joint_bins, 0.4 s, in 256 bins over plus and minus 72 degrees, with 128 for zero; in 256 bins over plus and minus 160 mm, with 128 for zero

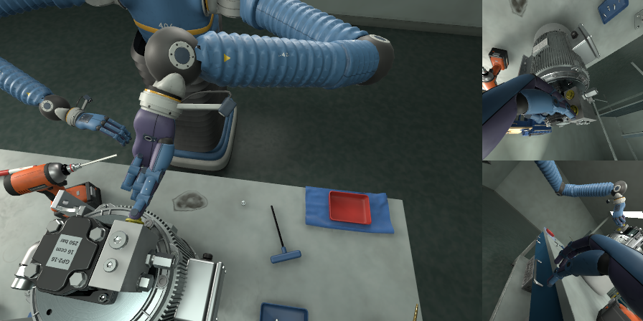R joints 102 67 -117 133 6 9 63, 510 -101 42, 13 60 -79, 17 77 61, 30, tips 15 19 144, 23 64 142, 6 64 142, -10 65 137. L joints 110 50 -74 109 60 -69 -109, 866 221 475, 100 -2 6, -5 31 95, 0, tips 16 -30 144, 15 -55 143, 6 -35 77, -9 -36 58. Torso joints 203. Camera 955 380 837, -46 -5 -88, -13 99 1

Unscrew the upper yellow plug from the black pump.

128 128 128 128 128 128 128 65 128 128 128 128 128 128 128 128 128 128 128 128 106 135 149 130 129 171 183 0 128 128 128 128 128 128 128 128 128 128 128 128 128
